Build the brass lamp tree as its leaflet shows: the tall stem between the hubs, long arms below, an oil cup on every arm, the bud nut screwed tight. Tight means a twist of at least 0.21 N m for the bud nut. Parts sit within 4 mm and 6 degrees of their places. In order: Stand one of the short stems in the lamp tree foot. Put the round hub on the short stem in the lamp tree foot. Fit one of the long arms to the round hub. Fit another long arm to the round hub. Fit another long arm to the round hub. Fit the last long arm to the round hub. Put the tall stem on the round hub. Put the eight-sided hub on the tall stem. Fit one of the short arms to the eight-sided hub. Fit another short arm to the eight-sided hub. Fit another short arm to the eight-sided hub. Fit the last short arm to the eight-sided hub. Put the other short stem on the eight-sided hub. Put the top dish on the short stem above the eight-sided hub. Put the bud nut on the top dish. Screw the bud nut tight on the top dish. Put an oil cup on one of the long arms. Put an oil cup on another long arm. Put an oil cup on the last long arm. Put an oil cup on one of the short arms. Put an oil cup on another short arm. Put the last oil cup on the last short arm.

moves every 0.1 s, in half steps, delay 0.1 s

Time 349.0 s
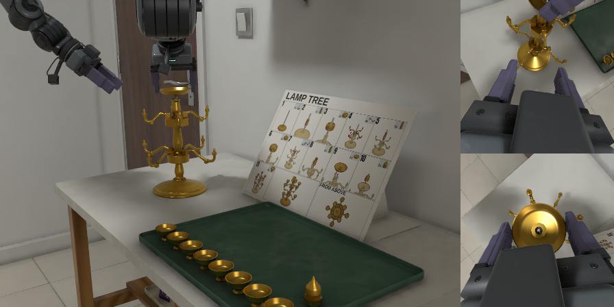C514 R466544596497582558600499506084e476494474 L426541597577564497495501400060e330433592

hold
R500500500
R499502502
hold
R500502500
R500504500
R500504500
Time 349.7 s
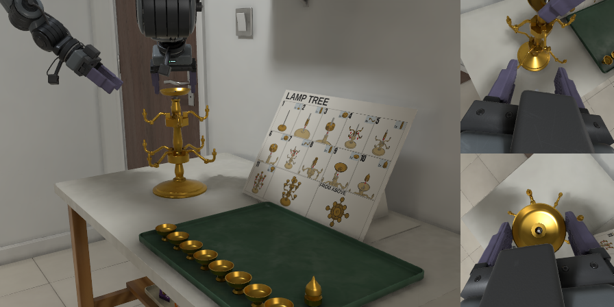C514 R466545596497582558600499506084e476493474 L426541597577564497495501400060e330433592

R500502500
R500502500
R501504498
R500504500
R500504500
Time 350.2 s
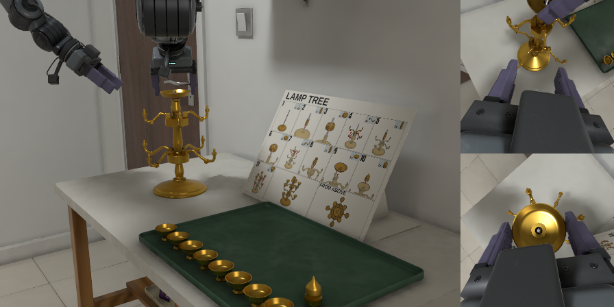C514 R466546596497582558600499506084e475493474 L426541597577564497495501400060e330433592

R500502500
R500504500
hold
R500502500
R500504500
R501506498
R500500500
hold
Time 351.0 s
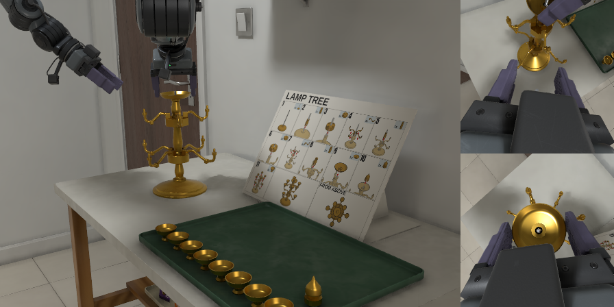C514 R466547596497582558600500506084e475493474 L426541597576564497495501400060e330433592

R500500500
hold
hold
hold
R500500500500500500514
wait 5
R500498500
R501496498
